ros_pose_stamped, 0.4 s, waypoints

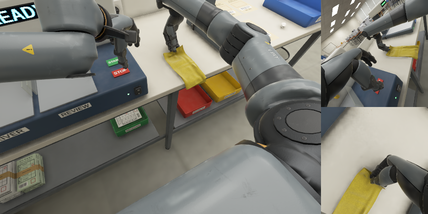R 629 -373 829, -65 10 -75, 75 1 -66, 0, tips 16 42 124, 24 53 125, 6 52 125, -13 48 121. L 486 -132 991, 13 -12 -98, -75 64 -17, 64, tips 17 -7 123, 27 -87 125, 6 -87 125, -13 -40 67. Head -28 56. Camera 113 -34 1272, 49 -26 -83, -47 -88 0
right_pose: {position: {x: 0.6289, y: -0.3730, z: 0.8288}, orientation: {x: -0.672, y: -0.651, z: 0.214, w: 0.282}}
right_gripper: {position: 0.0000}
right_thumb: {thumb_x: 0.0156, thumb_y: 0.0417, thumb_z: 0.1243}
right_index: {index_x: 0.0240, index_y: 0.0527, index_z: 0.1254}
right_middle: {middle_x: 0.0056, middle_y: 0.0518, middle_z: 0.1251}
right_ring: {ring_x: -0.0126, ring_y: 0.0479, ring_z: 0.1207}
left_pose: {position: {x: 0.4855, y: -0.1318, z: 0.9905}, orientation: {x: -0.417, y: 0.905, z: -0.081, w: 0.033}}
left_gripper: {position: 0.0638}
left_thumb: {thumb_x: 0.0172, thumb_y: -0.0068, thumb_z: 0.1234}
left_index: {index_x: 0.0272, index_y: -0.0870, index_z: 0.1250}
left_middle: {middle_x: 0.0056, middle_y: -0.0870, middle_z: 0.1245}
left_ring: {ring_x: -0.0131, ring_y: -0.0400, ring_z: 0.0667}
head: {pan: -0.489, tilt: 0.976}

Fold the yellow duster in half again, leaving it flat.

right_pose: {position: {x: 0.6402, y: -0.3730, z: 0.8342}, orientation: {x: -0.680, y: -0.663, z: 0.184, w: 0.254}}
right_gripper: {position: 0.0308}
right_thumb: {thumb_x: 0.0167, thumb_y: 0.0223, thumb_z: 0.1231}
right_index: {index_x: 0.0258, index_y: 0.0708, index_z: 0.1246}
right_middle: {middle_x: 0.0056, middle_y: 0.0697, middle_z: 0.1248}
right_ring: {ring_x: -0.0147, ring_y: 0.0688, ring_z: 0.1209}
left_pose: {position: {x: 0.4853, y: -0.1320, z: 0.9906}, orientation: {x: -0.417, y: 0.905, z: -0.081, w: 0.033}}
left_thumb: {thumb_x: 0.0171, thumb_y: -0.0062, thumb_z: 0.1237}
left_index: {index_x: 0.0277, index_y: -0.0871, index_z: 0.1250}
left_middle: {middle_x: 0.0056, middle_y: -0.0867, middle_z: 0.1245}
left_ring: {ring_x: -0.0133, ring_y: -0.0409, ring_z: 0.0663}
head: {pan: -0.487, tilt: 0.975}
